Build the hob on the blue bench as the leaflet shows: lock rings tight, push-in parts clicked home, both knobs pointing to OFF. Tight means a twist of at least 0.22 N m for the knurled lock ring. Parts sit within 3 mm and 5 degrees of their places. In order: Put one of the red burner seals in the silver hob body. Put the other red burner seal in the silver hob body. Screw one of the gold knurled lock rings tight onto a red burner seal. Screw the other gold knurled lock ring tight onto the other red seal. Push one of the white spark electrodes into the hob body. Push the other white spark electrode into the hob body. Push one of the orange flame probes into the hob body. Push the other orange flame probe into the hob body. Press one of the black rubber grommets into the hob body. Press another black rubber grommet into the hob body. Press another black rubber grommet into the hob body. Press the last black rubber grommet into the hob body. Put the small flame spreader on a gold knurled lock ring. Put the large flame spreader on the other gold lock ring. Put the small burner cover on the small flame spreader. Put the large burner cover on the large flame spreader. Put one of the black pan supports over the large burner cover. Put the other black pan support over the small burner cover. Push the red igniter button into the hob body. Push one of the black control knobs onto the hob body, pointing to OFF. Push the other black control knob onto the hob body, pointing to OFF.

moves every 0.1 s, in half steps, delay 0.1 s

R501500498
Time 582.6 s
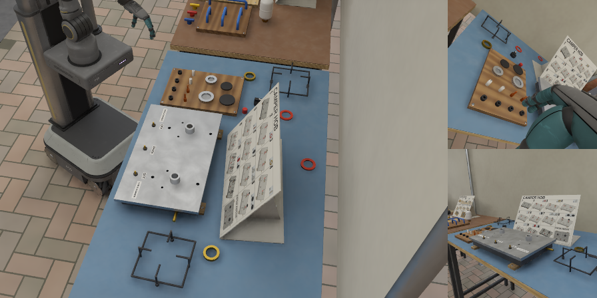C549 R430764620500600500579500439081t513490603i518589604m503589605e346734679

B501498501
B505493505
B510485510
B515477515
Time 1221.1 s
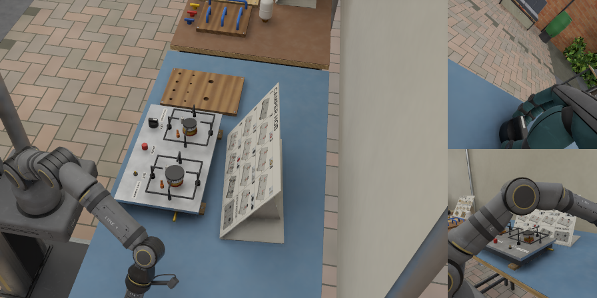C549 R446808365500600501447500415028t513517605i520558606m505559605e399738435

Rt501518495i499493498m500494497
Rt502519495i499492498m500492498
Rt502519495i499490498m500490497
Rt502518495
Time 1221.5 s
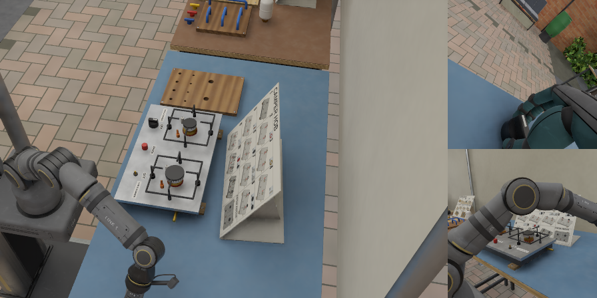C549 R446808365500600501447500415025t513521604i520558605m505559605e399738435

hold
hold
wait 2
R500488500
R500474500
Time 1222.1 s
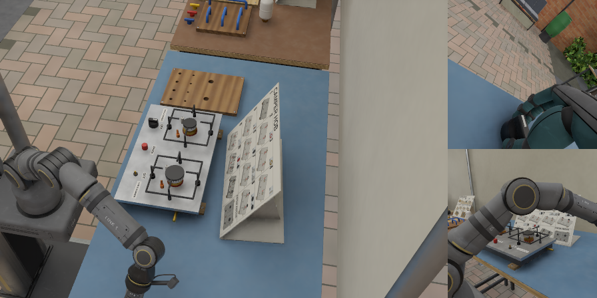C549 R446808365500600501447500415025t513521604i520557605m505559605e399738435

R500452500
R500436503
R499428514500496500500
R496432530500492500500e469462522
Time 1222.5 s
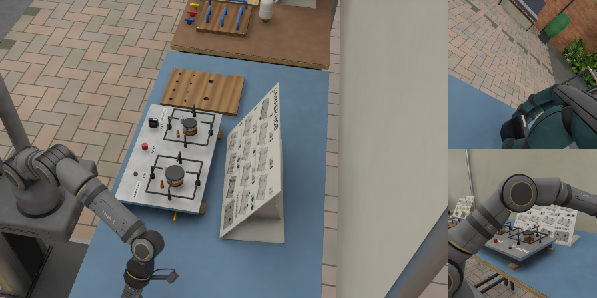C549 R446797366500600500447500415025t513521604i520557605m505559605e397735437

R489444551500486500500
R485454565500482500500
R483462577500480500500
R482466581500480500500
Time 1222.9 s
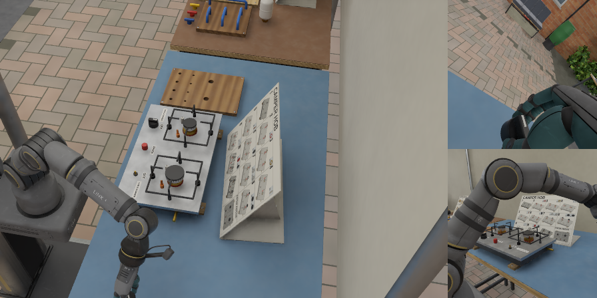C549 R443788379500600500458500409025t513521604i520557605m505559605e389725445

R483468584500478500500
R484468585500478500500
R486466584502478501500
R486466584502480501500
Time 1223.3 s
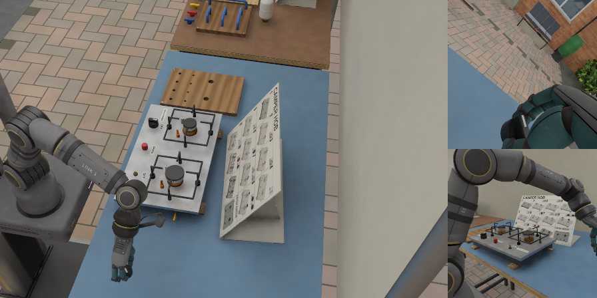C549 R441782393501600499469500405025t513521604i520557605m505559605e379718455

R484466583502480501500
R484470583502478501500
R488478584502476501500
R491486586500474500500
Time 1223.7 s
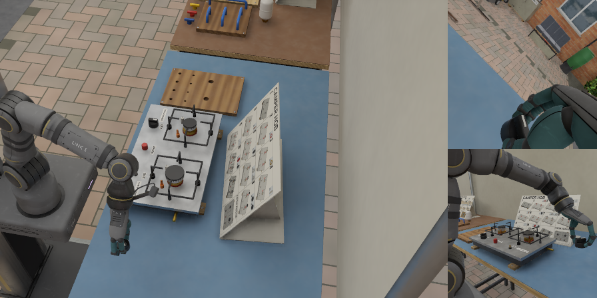C549 R438777408501600500483500401025t513521604i520557605m505559605e369714463

R494492586500472500500
R494494586502472501500
R496496587502472501500
R497498588502472501500
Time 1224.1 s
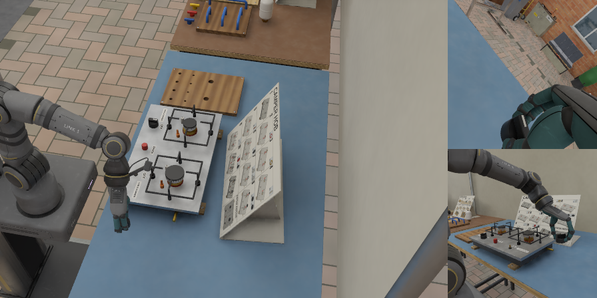C549 R437776424501600499501499400025t513521604i520557605m505559605e359713469

R498498591502470501500
R496500590502470501500
R496498590502470501500
R496498590502472501500
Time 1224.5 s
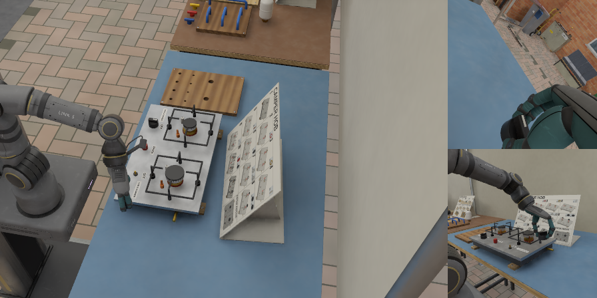C549 R436776441500600500520500402025t513521604i520557605m505559605e352714473

R495498589500472500500
R493500587500472500500
R493500587502470501500
R496502587502472501500
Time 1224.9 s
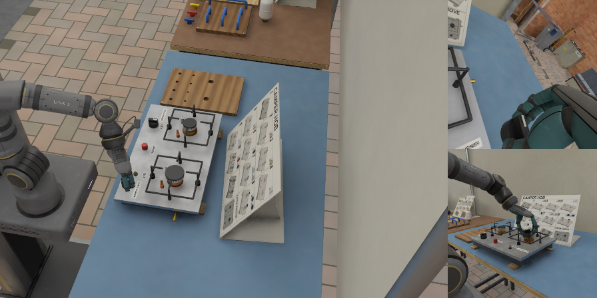C549 R435776458500600499537499407025t513521604i520557605m505559605e346715474

R499506587502476501500
R501514581503482500500
R505528569503488500500
R510538554
